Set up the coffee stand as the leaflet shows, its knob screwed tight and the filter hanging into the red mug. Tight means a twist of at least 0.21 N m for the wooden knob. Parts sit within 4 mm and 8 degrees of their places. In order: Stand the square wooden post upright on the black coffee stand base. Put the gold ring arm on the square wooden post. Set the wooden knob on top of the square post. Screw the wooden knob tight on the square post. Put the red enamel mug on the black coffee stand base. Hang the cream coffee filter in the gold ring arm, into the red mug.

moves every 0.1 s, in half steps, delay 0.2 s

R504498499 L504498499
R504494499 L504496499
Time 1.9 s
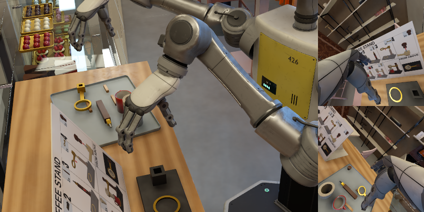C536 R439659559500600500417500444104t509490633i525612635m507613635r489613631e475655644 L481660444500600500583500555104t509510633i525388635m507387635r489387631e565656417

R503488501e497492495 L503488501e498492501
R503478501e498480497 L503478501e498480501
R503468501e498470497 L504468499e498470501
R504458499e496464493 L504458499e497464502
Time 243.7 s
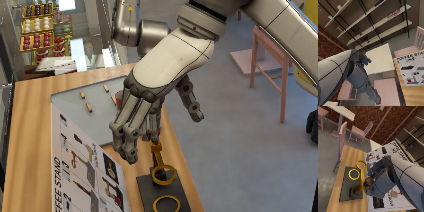C536 R483680471500600500473500404031t515527634i525573636m506574635r489544571e485583568 L491603374500600500583500556104t509510633i525388635m507387635r489387631e575600347

Rt500503501
Rt501504500
Rt500505498i500497499m500498499
Rt501513496i499493498m500495498r500500497
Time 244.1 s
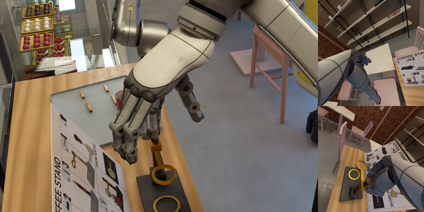C536 R483680471500600500473500404025t515529635i526569636m506570636r489544571e485583568 L491603374500600500583500556104t509510633i525388635m507387635r489387631e575600347

Rt501516495i499492497m500493497
Rt501515496r500500497
Rt501515496i499491498m500492498r500500497
Rt501516496r500500497
Rt501517495m500492497r500500497
Rt501509498i499496498m500496498r500500499
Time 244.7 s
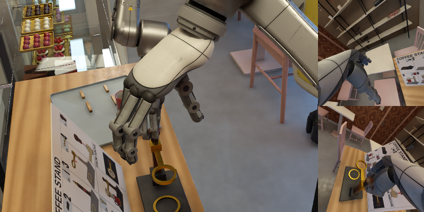C536 R483680471500600500473500404022t515531634i526568635m507569635r489544568e485583568 L491603375500600500583500556104t509510633i525388635m507387635r489387631e575600347

Rt500501500i500500499m500500499r500500502
Rt500499500i500501500m500501500
Ri500501500m500501500
Rt500499500i500501500m500501500
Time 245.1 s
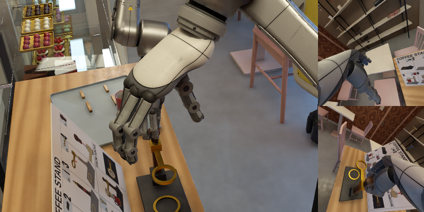C536 R483680471500600500473500404025t515529634i526569635m507570635r489544567e485583568 L491603375500600500583500556104t509510633i525388635m507387635r489387631e575600347

Ri500502500m500502500
Rt499496500i500505500m500506500
Rt499495500i500506500r500500502
Rt499496500i499505500r500500503
Rt500499500r500500503
hold
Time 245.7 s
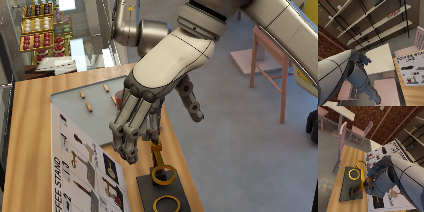C536 R483680471500600500473500404035t514525634i526575635m507576635r489544568e485583568 L491603374500600500583500556104t509510633i525388635m507387635r489387631e575600347

Rt500501500r500500501
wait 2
Rt501504500i500497500m500497500
Rt501505500i500495500m500495500
Rt501505500i500495500m500495500
Rt501504500i500495500m500495500
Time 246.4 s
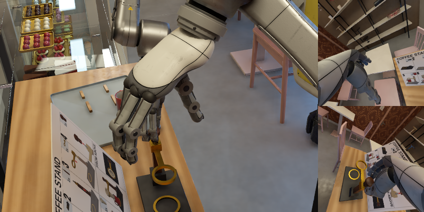C536 R483680471500600500473500404033t515527634i525575635m507575635r489544571e485583568 L491603374500600500583500556104t509510633i525388635m507387635r489387631e575600347

Rt500502500i500499500m500499500
Rt501510498i500497499m500497499r500500498
Rt502518494i499493497m500493496r500500497
Rt502522493i499491497m500491496r500500497
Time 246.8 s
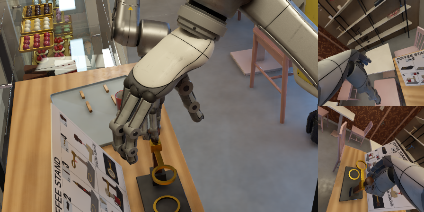C536 R483680471500600500473500404025t515530634i525570635m507571635r489544571e485583568 L491603375500600500583500556104t509510633i525388635m507387635r489387631e575600347

Rt501520493r500500497
Rt502522493i499489497m499489496r500500497
Rt502522493r500500497
Rt502522493i498489497r500500497
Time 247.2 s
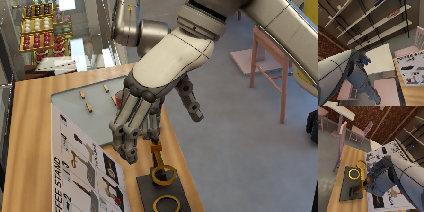C536 R483680471500600500473500404022t516532634i526569635m507570634r489544567e485583568 L491603375500600500583500556104t509510633i525388635m507387635r489387631e575600347

Rt502522493r500501497
Rt501511497i499495499m500495499r500500499
Rt500501500i501500500m501500500r500500502
Rt500499500i501501500m500501500
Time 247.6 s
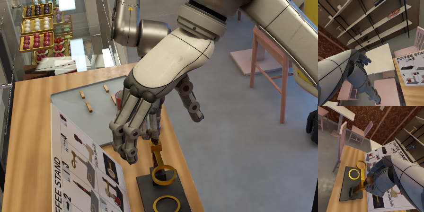C536 R483680471500600500473500404021t515532634i526569635m506569634r489544563e485583568 L491603375500600500583500556104t509510633i525388635m507387635r489387631e575600347

hold
Rt500500499i500501500m500501500
Ri500502500m500501500
Rt500497500i500504500m500505500
Rt499497500m500504500
Rt499497500m500502500
Ri499502500m500501500r500500502
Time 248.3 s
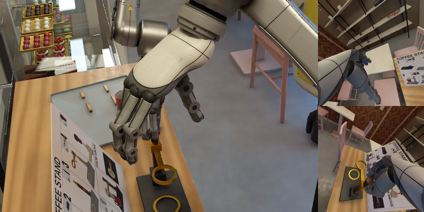C536 R483680471500600500473500404030t515528634i527573635m506574635r489544566e485583568 L491603374500600500583500556104t509510633i525388635m507387635r489387631e575600347

Rr500499504
Ri499502500m500501500r500499504
Rm500501500r500500503
Rr500500502
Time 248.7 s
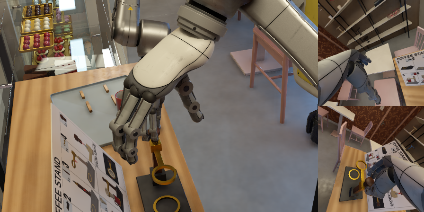C536 R483680471500600500473500404034t515526634i526576635m506576635r489543569e485583568 L491603374500600500583500556104t509510633i525388635m507387635r489387631e575600347

Rt500502500i500498500m500497500
Rt501504500i500497500m500496500r500500501
Ri500497500
Ri500497500m500496500
Rt500503501i500497501m500496501
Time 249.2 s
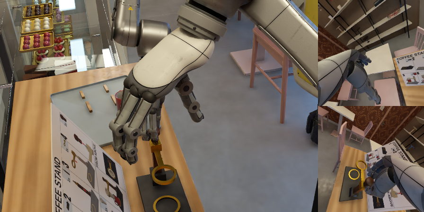C536 R483680471500600500473500404030t515528634i525574635m506573635r489543571e485583568 L491603374500600500583500556104t509510633i525388635m507387635r489387631e575600347

Rt500498500i500497500
Rt500499500i500501500m501500500
Rt500507498i500498499m500497498r500500499
Rt501511498i500497499m500496498r500500497
Rt501510498
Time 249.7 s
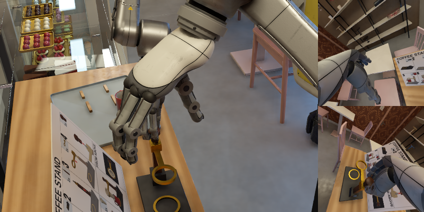C536 R483680471500600500473500404026t515528634i525571635m507570635r489543571e485583568 L491603374500600500583500556104t509510633i525388635m507387635r489387631e575600347

Rt501511498i499496499m500494498r500500497
Rt501513497i499495499m500493498r500500497
Rt501515496i499494498m500492497r500500497
Rt501515496r500500497
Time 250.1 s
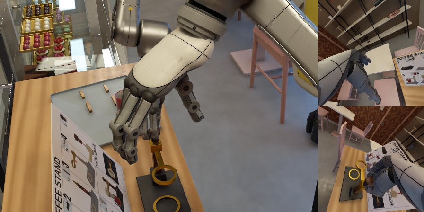C536 R483680471500600500473500404023t515531634i525570635m507569635r489543567e485583568 L491603375500600500583500556104t509510633i525388635m507387635r489387631e575600347

Rt501515496i499493499m499491497r500501497
Rt500508499i500497500m500496499r500500499
Rt500499500i500501500m500501500r500500502
hold
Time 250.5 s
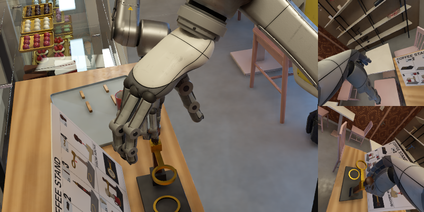C536 R483680471500600500473500404022t515531634i525569635m507569635r489544564e485583568 L491603375500600500583500556104t509510633i525388635m507387635r489387631e575600347

Ri500501500m500501500
Rt500500499i500501500m500501500
Rt500499500i500502500m500502500
Rt499496500i500504500m500505500
Ri500503500m500504500
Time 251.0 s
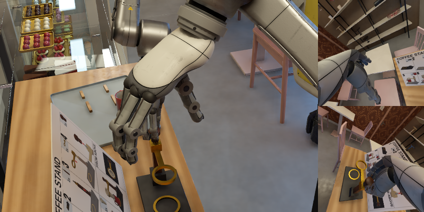C536 R483680471500600500473500404027t515528634i526571635m507571635r489544566e485583568 L491603374500600500583500556104t509510633i525388635m507387635r489387631e575600347

Ri500502500m500503500r500500501
Rt500499500i500502500m500502500r500500503
Rr500500504
hold
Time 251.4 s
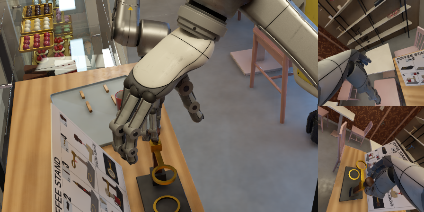C536 R483680471500600500473500404034t514525634i526575635m507576635r489544567e485583568 L491603374500600500583500556104t509510633i525388635m507387635r489387631e575600347

Rr500500502
hold
Rt501503500i500498500m500496500r500500501
Rt501505500i500497500m500495500
Ri500497500m500495500
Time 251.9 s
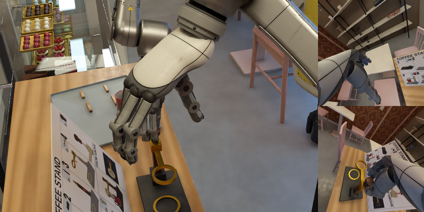C536 R483680471500600500473500404035t514525634i526576635m507577635r489544571e485583568 L491603374500600500583500556104t509510633i525388635m507387635r489387631e575600347

Rt501504501i500497501m500495500
Rt500499500i500497500
Ri500496500
Rt501508498m500496498r500500499
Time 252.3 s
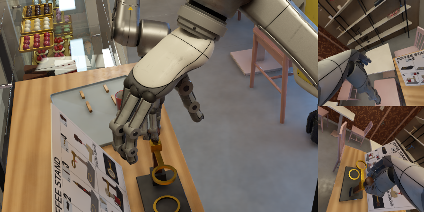C536 R483680471500600500473500404026t515529635i526572636m507570636r489544571e485583568 L491603375500600500583500556104t509510633i525388635m507387635r489387631e575600347

Rt501514496i499496498m500494497r500500497
Rt501512498i499498499m500495498
Rt501512497i499497499m499494498r500500497
Rt501514497i499495499m499493498r500500497
Rt500507498i500497499m500496498r500500499
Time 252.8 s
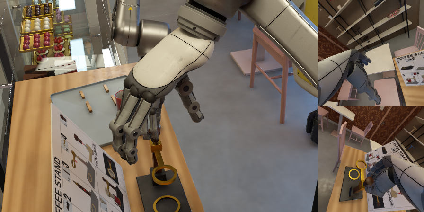C536 R483680471500600500473500404023t515530634i525570635m507569635r489544569e485583568 L491603375500600500583500556104t509510633i525388635m507387635r489387631e575600347

Rt500499500i500500499m501500500r500500502
Ri500501500m501501500r500500502
Rt500499500m500501500
Ri500502501m500501500
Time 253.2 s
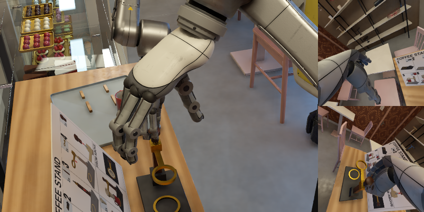C536 R483680471500600500473500404025t515529634i525570634m507570635r489544568e485583568 L491603374500600500583500556104t509510633i525388635m507387635r489387631e575600347

Rt500499500i500502500m500502500
Rt499497500i500503500m500504500
Rt499496500
Rt500498500m500503500r500500501
Ri500502500m500502500r500500502
Rm500502500
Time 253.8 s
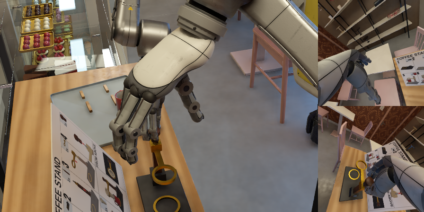C536 R483680471500600500473500404033t514525634i525574635m507574635r489544569e485583568 L491603374500600500583500556104t509510633i525388635m507387635r489387631e575600347

Ri500502500r500500502
Rt500499500
hold
Rt500503500i500498500m500496500
Rt501505500i500497500m500495500
Ri500497500m500495500
Rt501504500i500497500m500495500
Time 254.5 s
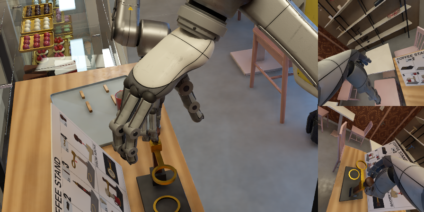C536 R483680471500600500473500404033t515526634i525575635m507575635r489544571e485583568 L491603374500600500583500556104t509510633i525388635m507387635r489387631e575600347

Rt500499500i500497500
Ri500497500m500499500
Rt500501499i500501500m500499499
Rt501509498i500499499m499496498r500500499
Rt501512498i500497499m499494498r500500497
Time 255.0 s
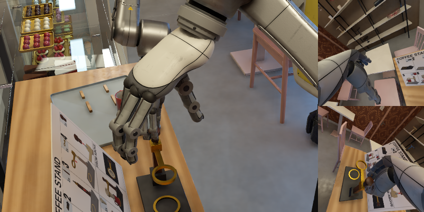C536 R483680471500600500473500404027t515528634i525571635m507570635r489544571e485583568 L491603374500600500583500556104t509510633i525388635m507387635r489387631e575600347

Rt501511498
Rt500511498m500494498r500500497
Rt500505499i500499500m500497499r500500499
Rt500499500i500501500m500500499r500500502
Rm500501500
